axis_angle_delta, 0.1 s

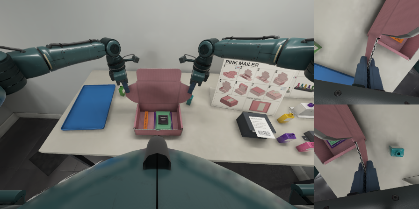R 547 -165 182, -4 13 -99, 95 -30 -8, 2. L 552 149 181, -5 -13 -99, -96 -27 8, 2. Base. Head 0 50. Camera 107 0 598, 64 0 -77, 0 -100 0

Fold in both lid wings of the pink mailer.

right position: -1.7 0.7 0.1; rotation: -0.07 -0.07 -1.00 15.1; gripper: 0.0
left position: -1.7 -0.8 0.2; rotation: 0.07 -0.10 0.99 15.1; gripper: 0.0
base: 0.0 0.0 0.0
head: 0.1 0.0
